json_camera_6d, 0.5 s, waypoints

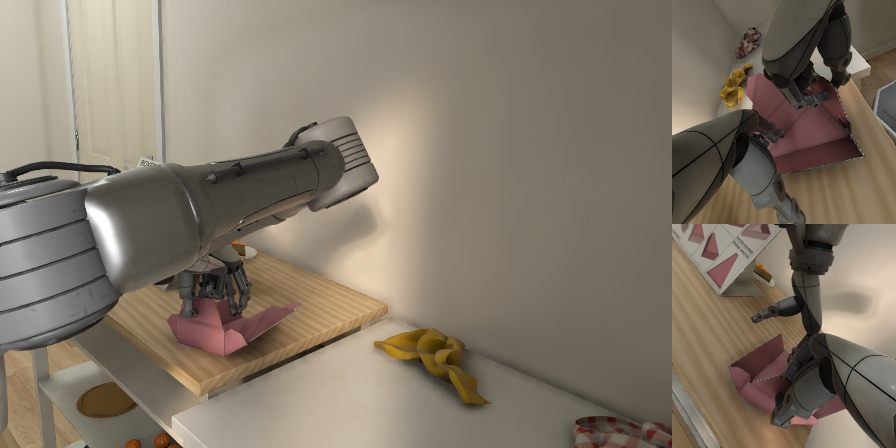R -265 173 1024, -6 96 26, 41 -22 89, 0, tips 17 32 122, 22 45 118, 7 48 68, -11 46 60. L -269 161 1134, -24 91 33, -89 -34 30, 104, tips 9 10 133, 25 -112 135, 6 -114 136, -12 -113 131. Base. Camera 527, 6 -96 -27
{"right": {"position": [-0.265, 0.173, 1.024], "rotation": [-0.912, -0.157, 0.380, 0.407, -0.217, 0.887], "gripper": 0.000, "thumb": [0.017, 0.032, 0.122], "index": [0.022, 0.045, 0.118], "middle": [0.007, 0.048, 0.068], "ring": [-0.011, 0.046, 0.060]}, "left": {"position": [-0.269, 0.161, 1.134], "rotation": [-0.387, 0.219, -0.896, -0.890, -0.342, 0.301], "gripper": 0.104, "thumb": [0.009, 0.010, 0.133], "index": [0.025, -0.112, 0.135], "middle": [0.006, -0.114, 0.136], "ring": [-0.012, -0.113, 0.131]}, "base": [0.000, 0.000, 0.000]}

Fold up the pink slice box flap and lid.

{"right": {"position": [-0.265, 0.177, 1.024], "rotation": [-0.912, -0.156, 0.380, 0.407, -0.218, 0.887], "gripper": 0.000, "thumb": [0.019, 0.056, 0.112], "index": [0.025, 0.030, 0.106], "middle": [0.007, 0.048, 0.068], "ring": [-0.011, 0.046, 0.061]}, "left": {"position": [-0.200, 0.099, 1.136], "rotation": [-0.248, 0.240, -0.938, -0.882, -0.456, 0.116], "gripper": 0.103, "thumb": [0.009, 0.010, 0.133], "index": [0.025, -0.113, 0.134], "middle": [0.007, -0.114, 0.136], "ring": [-0.012, -0.113, 0.131]}, "base": [0.000, 0.000, 0.000]}
